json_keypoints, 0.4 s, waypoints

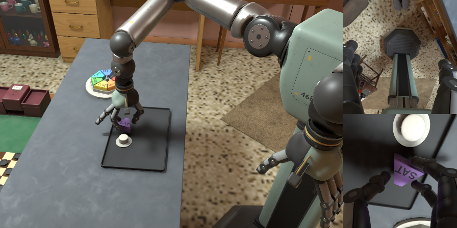R 349 -555 40, 0 0 -100, 86 -51 0, 110, tips 0 -25 145, 23 26 146, 0 103 128, -23 26 147. L 406 63 315, 0 0 -100, 0 -100 0, 126, tips 0 76 145, 23 -74 147, 0 -74 147, -23 -74 147. Base. Camera 852 140 836, -54 -51 -67, -71 70 4
{"right": {"points": [348.0, -555.0, 160.4, 292.7, -521.3, 40.2, 404.5, -588.3, 40.6], "thumb": [0.0, -25.0, 144.8], "index": [23.0, 26.2, 146.4], "middle": [0.0, 103.0, 128.3], "ring": [-23.0, 26.4, 146.8]}, "left": {"points": [406.1, 62.7, 434.7, 405.9, -10.1, 314.5, 405.8, 136.0, 314.9], "thumb": [0.0, 75.7, 144.9], "index": [23.0, -74.1, 146.5], "middle": [0.0, -74.1, 146.5], "ring": [-23.0, -74.1, 146.5]}, "base": [0.0, 0.0, 0.000]}

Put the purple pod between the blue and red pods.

{"right": {"points": [347.8, -554.3, 158.1, 292.5, -521.3, 37.6, 405.0, -587.4, 38.6], "thumb": [0.0, -24.8, 144.8], "index": [23.0, 26.0, 146.7], "middle": [0.0, 103.1, 128.2], "ring": [-23.0, 25.4, 146.4]}, "left": {"points": [406.1, 63.3, 435.0, 406.0, -9.6, 314.9, 405.8, 136.5, 315.1]}}
